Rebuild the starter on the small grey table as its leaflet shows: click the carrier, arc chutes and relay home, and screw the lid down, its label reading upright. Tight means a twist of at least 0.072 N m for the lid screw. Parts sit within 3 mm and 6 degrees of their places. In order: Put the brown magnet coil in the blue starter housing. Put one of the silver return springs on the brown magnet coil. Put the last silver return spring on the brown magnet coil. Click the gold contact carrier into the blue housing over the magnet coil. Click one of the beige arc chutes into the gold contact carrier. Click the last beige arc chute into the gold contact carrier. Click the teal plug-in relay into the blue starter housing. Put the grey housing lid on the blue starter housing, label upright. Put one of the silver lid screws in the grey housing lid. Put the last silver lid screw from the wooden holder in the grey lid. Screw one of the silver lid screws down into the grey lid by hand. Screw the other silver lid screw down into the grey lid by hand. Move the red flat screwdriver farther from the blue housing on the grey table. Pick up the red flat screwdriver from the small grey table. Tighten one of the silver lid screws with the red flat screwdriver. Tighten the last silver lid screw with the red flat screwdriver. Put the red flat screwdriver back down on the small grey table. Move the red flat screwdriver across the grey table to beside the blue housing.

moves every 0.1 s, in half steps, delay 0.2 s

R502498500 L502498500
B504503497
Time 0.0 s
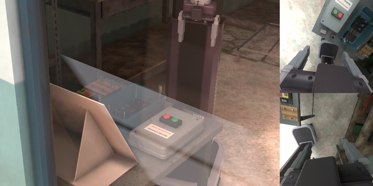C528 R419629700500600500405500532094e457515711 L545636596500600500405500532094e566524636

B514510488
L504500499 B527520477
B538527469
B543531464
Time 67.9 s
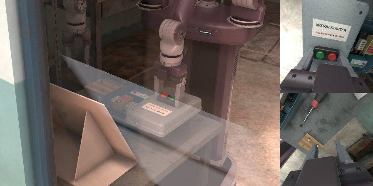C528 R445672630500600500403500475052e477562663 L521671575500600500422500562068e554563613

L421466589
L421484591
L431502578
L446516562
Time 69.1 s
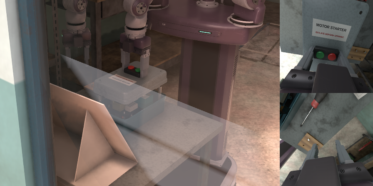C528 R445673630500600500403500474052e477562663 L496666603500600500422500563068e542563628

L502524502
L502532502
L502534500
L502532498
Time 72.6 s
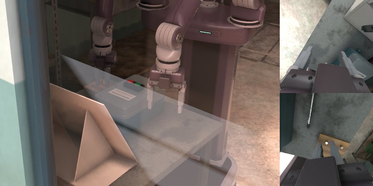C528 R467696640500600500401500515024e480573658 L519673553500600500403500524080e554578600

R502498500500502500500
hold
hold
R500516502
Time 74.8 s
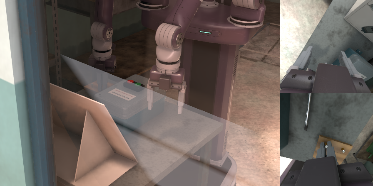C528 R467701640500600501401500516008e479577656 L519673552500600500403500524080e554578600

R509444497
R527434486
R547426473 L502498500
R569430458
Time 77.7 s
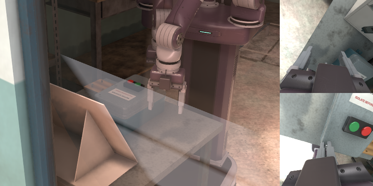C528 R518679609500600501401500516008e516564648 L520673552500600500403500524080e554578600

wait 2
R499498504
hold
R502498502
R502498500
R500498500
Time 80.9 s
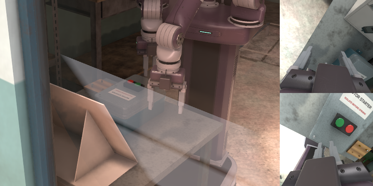C528 R507673617500600500401500490020e510558655 L520673552500600500403500524080e554578600

R398526569500434502500
R398532569502434502500
R398536567502434502500
R401540565502434502500
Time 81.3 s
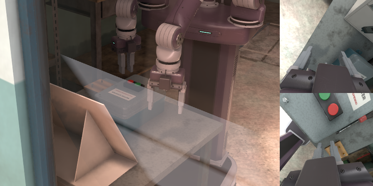C528 R486678630501600499416500446023e497558660 L520673552500600500403500524080e554578600

R405546562501434504500
R412552555499438504504
R435550540499450504500
R461544526502464502500
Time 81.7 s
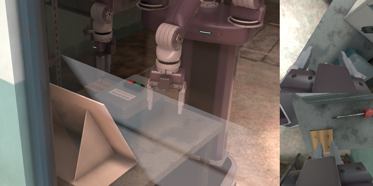C528 R463687644501600500455500411023e478566664 L519673552500600500403500524080e554578600

R484530514502478502497
R495516505500490502500
R500506502500496502500
hold
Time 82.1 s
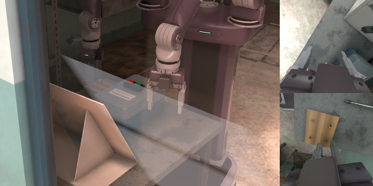C528 R456695649501600500475501403024e472572664 L519673552500600500403500524080e554578600

hold
hold
hold
hold
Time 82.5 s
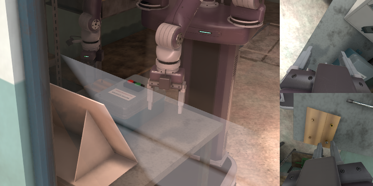C528 R456696649500600500477500403024e472573664 L519673553500600500403500524080e554578600

R504514501
R504528501
R504524501
R502510500
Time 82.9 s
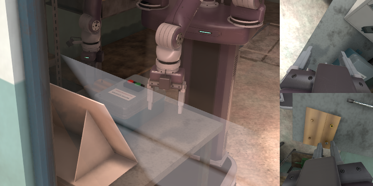C528 R456699649500600500477500403024e471575663 L519673553500600500403500524080e554578600

hold
hold
R502498502500500502476
Re505504505 Le500502498
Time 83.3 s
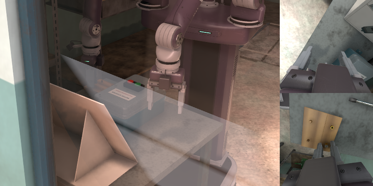C528 R456701649500600500477500403024e470576662 L519673553500600500403500524080e554578600

hold
hold
hold
hold
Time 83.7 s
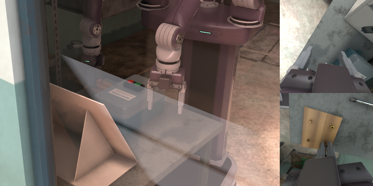C528 R456701649499600500477500403008e471577663 L519673552500600500403500524080e554578600

R502480502 L502498523500480500492
R504460503 L501498545500460500478
R505444497500496500500 L501494573500438500500
R506442485500490498500 L502492591500422500485
R510438451500480500500 L501494597500414500500
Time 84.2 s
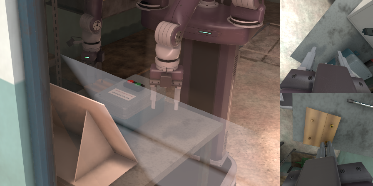C528 R456694649499600500478500403008e474571665 L519673561500600500400500498058e554573604

R517436420500474500500 L499496597502414500486
R523442396500468500500 L497498597502412500500
R526452385500466498500 L497496597502412500491
R529460379498466498500 L498496599502414500500
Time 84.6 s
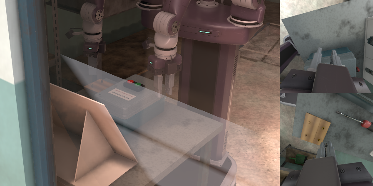C528 R459683637499600501492500400008e479565663 L519672578500600499415499447029e553565612

R532466377498468498500 L500498599500414500500
R532472375498466500500 L501504595500414500500
R532480375498466500500 L502510589502420500500
R528490389498470500500 L502516563502440500500
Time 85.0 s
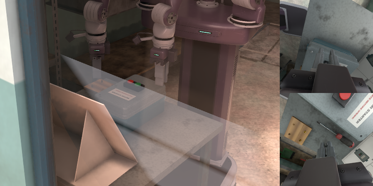C528 R464675613500600501516501401008e486565654 L518672598500600499463499407020e552559622

R523500408498476500500 L500518536502462500500
R513508445498486500500 L502512514502482500500
R506512477
R503508496 L502498502
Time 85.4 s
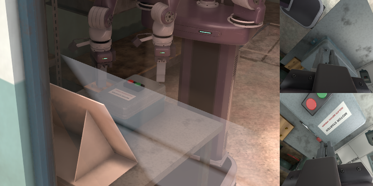C528 R469674591499600501535501406008e489572642 L518675609500600500500500400020e550558629

R502502500498500500500
L500498502
hold
hold
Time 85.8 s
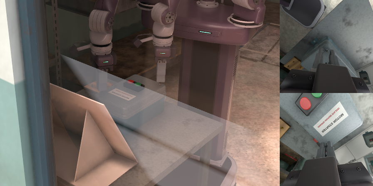C528 R469675590500600500536500407008e490575641 L519676610500600500501500400020e549558629

hold
R496502499 L500508500
R490508498 L500516500
R492510499 L500518500
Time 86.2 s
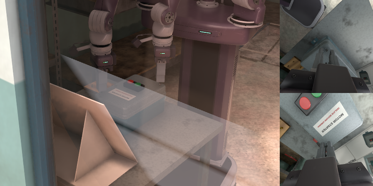C528 R469675590500600500536500407008e489575641 L518676609500600500501500400020e549558629

R496508499 L502514500
R502506502 L502510502
R502506502 L502504502
hold
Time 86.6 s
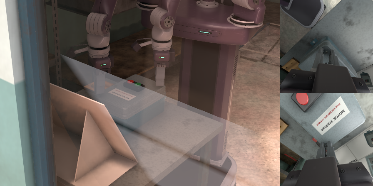C528 R467678589500600500536500407008e488577640 L518679609500600500501500400020e548561627

L502500500
hold
hold
R500498500
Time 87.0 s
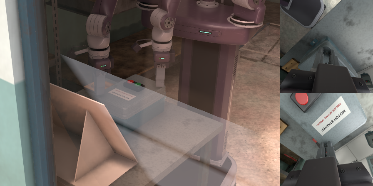C528 R468679590500600500536500407008e488578640 L518680609500600500501500400020e547561627

R500498498
R500498500
R502498502
R504498503
R504498501
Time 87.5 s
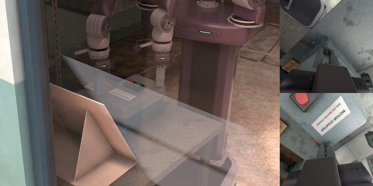C528 R468679589500600500536500407008e488578639 L518680609500600500501500400020e547561627

R500498500
R498498500
hold
R502500502
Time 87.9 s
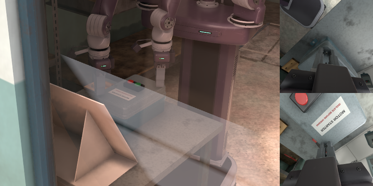C528 R468679589500600500536500407008e488578639 L518680609500600500501500400020e547561627

R502502502
hold
hold
R502500500
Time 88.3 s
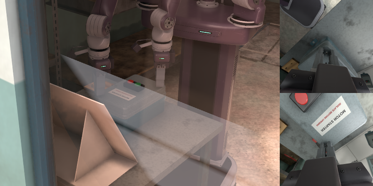C528 R468679590500600500536500407008e488578639 L518680609500600500501500400020e547561627

hold
hold
L502498500500500500480
hold
hold
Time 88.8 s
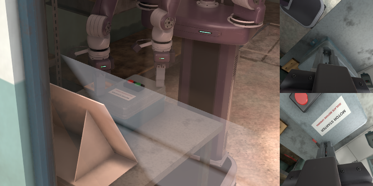C528 R468679590500600500536500407008e488578639 L518680609500600500501500400020e547561627

hold
R502500500500524500500 L502498502500524500500
R502500500500566500500 L502498502500568500500
R502500500498598500500 L502498502500604500500
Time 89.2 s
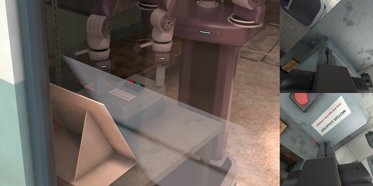C528 R468679590500600500536500407008e488578639 L518680609500600500501500400008e547561627

R502500500498608502500 L500498500500616500500
R502500500500612500500 L500498500500616500500
R502500500500612500500 L500498500500616500500
R502500500500612500500 L500498500500618500500
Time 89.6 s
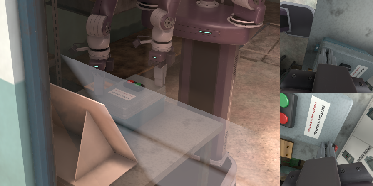C528 R468679590499600500468500405008e488578639 L518680609500600500434500425008e547562627

R500500500500612500500 L500498500500616500500
R500500500498614500500 L500498500500616500500
R500500500498612500500 L498498500500618500500
R500500500498610500500 L498498500500616500500
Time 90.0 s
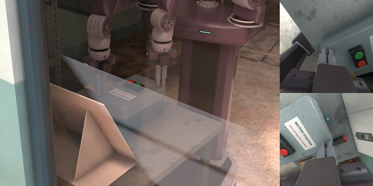C528 R468679590500600501410500457008e488578639 L518680609500600500400500499008e547562627

R500500500500612500500 L498498500500618500500
R500500500500612500500 L498498500500616502500
R498500500498612500500 L498498500500616502500
R498500500498612500500 L496498499500616500500
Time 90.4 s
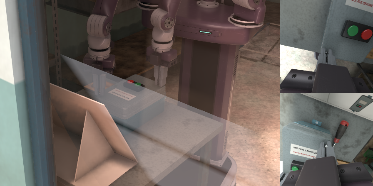C528 R468679590500600500403500525008e488578639 L519680609500600500425500567008e547562627

R498502500498612500500 L496498501500618500500
R498502500500612502500 L496498501500616502500
R498502500500612502500 L496498501500616502500
R498502500498612500500 L496498501500616502500
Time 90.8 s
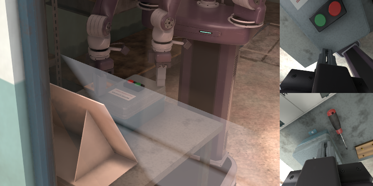C528 R468679590500600500450500587008e488578639 L519680609501600501500499600008e547562627

R498500500498612500500 L495498503500616502500
R498500502498612502500 L497498504500616502500
R498500502500612502500 L497498504500618500500
R498500502498612502500 L497498504500616500500
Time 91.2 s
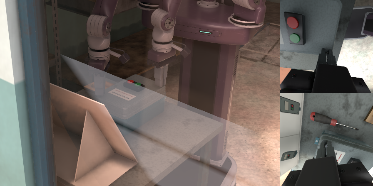C528 R468679590500600500527500596008e488578639 L519680609500600500574499567008e547562627

R498500502498612502500 L497498504500616500500
R498500502500612500500 L497498504500618502500
R498500502500612500500 L499498504500616502500
R498500502500588502515 L499498504502592500514
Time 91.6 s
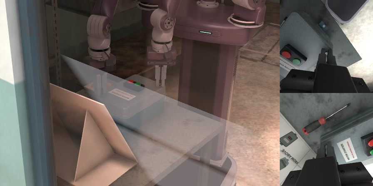C528 R468679590500600500588500547008e488578639 L518680609501600500599499489008e547562627

R500500502500546502507 L499498504502548500507
hold
hold
R502498502500474500500 L504500503500474500500
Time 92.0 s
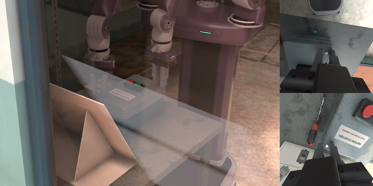C528 R467679589500600500599500490015e488578639 L518680609500600500574500433016e547562627

R502498502500428500500 L502500500500428500500
R502498502500394500500 L500500500500394500500
R502498502500382500500 L500498500500382500500
R502498502500382500500e498504500 L502498502500382500500e494496497
